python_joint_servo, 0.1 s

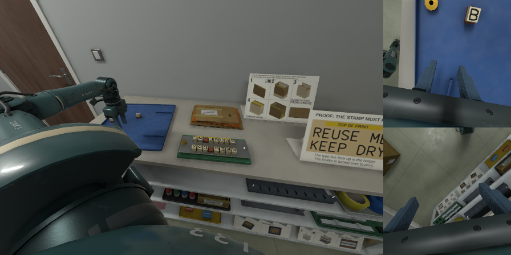R joints -4 110 28 125 -60 96 -137, 306 -329 1148, 0 0 -100, 0 100 0, 110. L joints 89 107 -94 78 -90 85 98, 227 697 968, -2 2 -100, 80 61 0, 38. Torso joints 427. Base. Head 44 38. Camera 91 60 1368, 57 55 -61, 70 -72 0
right.servo_j([-0.071, 1.916, 0.484, 2.190, -1.054, 1.679, -2.395])
right.gripper.move(0.110)
left.servo_j([1.545, 1.869, -1.641, 1.365, -1.567, 1.484, 1.719])
left.gripper.move(0.038)
torso.move(0.427)
base.move(0.000, 0.000, 0.000)
head.move(0.769, 0.662)

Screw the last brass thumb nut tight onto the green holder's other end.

right.servo_j([-0.070, 1.917, 0.485, 2.188, -1.052, 1.681, -2.396])
left.servo_j([1.551, 1.909, -1.646, 1.340, -1.568, 1.483, 1.965])
torso.move(0.426)
head.move(0.766, 0.662)
